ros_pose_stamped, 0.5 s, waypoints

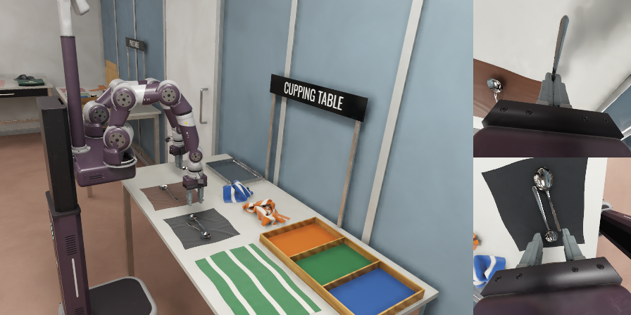R 342 -301 130, 1 0 -100, -100 1 -1, 40. L 493 212 82, 1 0 -100, 99 17 1, 5. Base. Camera -288 -1559 885, 52 78 -36, 84 -53 6
right_pose: {position: {x: 0.3423, y: -0.3008, z: 0.1295}, orientation: {x: -0.703, y: 0.711, z: -0.003, w: 0.002}}
right_gripper: {position: 0.0405}
left_pose: {position: {x: 0.4925, y: 0.2119, z: 0.0820}, orientation: {x: 0.645, y: 0.764, z: 0.004, w: 0.001}}
left_gripper: {position: 0.0051}
base: {forward: 0.0000, left: 0.0000, turn_left: 0.000}

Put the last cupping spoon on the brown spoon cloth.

right_pose: {position: {x: 0.3422, y: -0.3012, z: 0.1294}, orientation: {x: -0.703, y: 0.711, z: -0.003, w: 0.003}}
left_pose: {position: {x: 0.3847, y: 0.0601, z: 0.0832}, orientation: {x: 0.659, y: 0.752, z: -0.001, w: -0.001}}
left_gripper: {position: 0.0003}
